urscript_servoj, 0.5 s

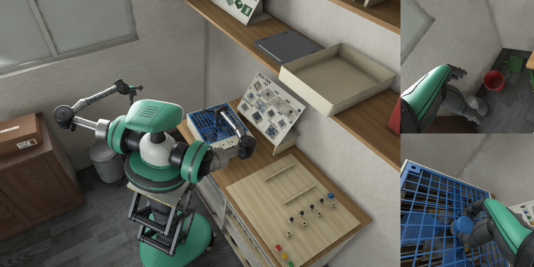R joints 77 35 -83 87 55 -55 36, 595 -78 906, 0 0 -100, 93 38 -1, 38, tips 15 20 124, 24 73 125, 5 73 125, -10 43 56, -22 42 51. L joints 65 114 -48 136 77 -70 57, 366 405 1096, 0 0 -100, -91 -42 0, 96, tips 15 12 123, 21 -106 124, 4 -106 125, -13 -107 122, -28 -104 102. Torso joints 288. Base. Camera -663 -551 2271, 60 29 -74, 43 -90 -1
servoj([1.3370, 0.6158, -1.4457, 1.5135, 0.9533, -0.9537, 0.6347]) # right
rq_move(155) # right
set_thumb([0.015, 0.020, 0.124]) # right
set_index([0.024, 0.073, 0.125]) # right
set_middle([0.005, 0.073, 0.125]) # right
set_ring([-0.010, 0.043, 0.056]) # right
set_little([-0.022, 0.042, 0.051]) # right
servoj([1.1353, 1.9816, -0.8422, 2.3760, 1.3516, -1.2130, 1.0025]) # left
rq_move(0) # left
set_thumb([0.015, 0.012, 0.123]) # left
set_index([0.021, -0.106, 0.124]) # left
set_middle([0.004, -0.106, 0.125]) # left
set_ring([-0.013, -0.107, 0.122]) # left
set_little([-0.028, -0.104, 0.102]) # left
set_torso([0.288])
set_base([0.000, 0.000, 0.0000])

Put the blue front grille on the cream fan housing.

servoj([1.3305, 0.6130, -1.4471, 1.5055, 0.9491, -0.9452, 0.6328]) # right
rq_move(141) # right
set_thumb([0.015, 0.017, 0.124]) # right
set_index([0.024, 0.076, 0.125]) # right
set_middle([0.005, 0.076, 0.125]) # right
set_ring([-0.011, 0.042, 0.056]) # right
set_base([0.000, 0.000, -0.0006])
